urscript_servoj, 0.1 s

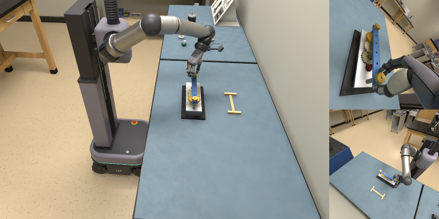R joints 133 21 36 83 125 104 -19, 480 -191 102, 0 0 -100, -60 -80 0, 30, tips 12 18 104, 20 61 105, 5 61 105, -8 34 55. Torso joints 675. Base. Camera 412 -1222 770, -6 75 -66, 100 8 0
servoj([2.3226, 0.3607, 0.6368, 1.4428, 2.1871, 1.8129, -0.3335])
rq_move(159)
set_thumb([0.012, 0.018, 0.104])
set_index([0.020, 0.061, 0.105])
set_middle([0.005, 0.061, 0.105])
set_ring([-0.008, 0.034, 0.055])
set_torso([0.675])
set_base([0.000, 0.000, 0.0000])

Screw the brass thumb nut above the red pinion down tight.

servoj([2.4412, 0.4479, 0.6608, 1.7362, 1.8900, 1.6268, -0.7130])
set_thumb([0.013, 0.017, 0.104])
set_index([0.020, 0.060, 0.105])
